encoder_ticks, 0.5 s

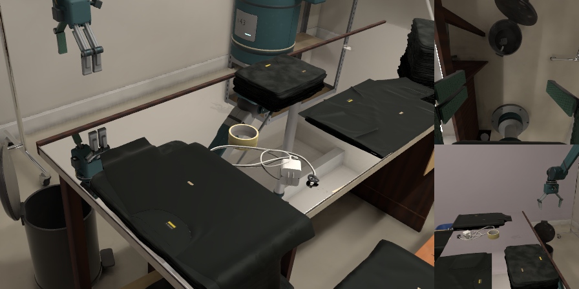R joints -5 49 132 0 90 5, 979 75 852, 0 0 -100, 0 -100 0, 164. Torso joints 187. Camera 1619 1313 1471, -60 -58 -55, -72 69 7
1996,2606,3554,2046,3072,2101,164,187

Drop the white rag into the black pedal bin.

done
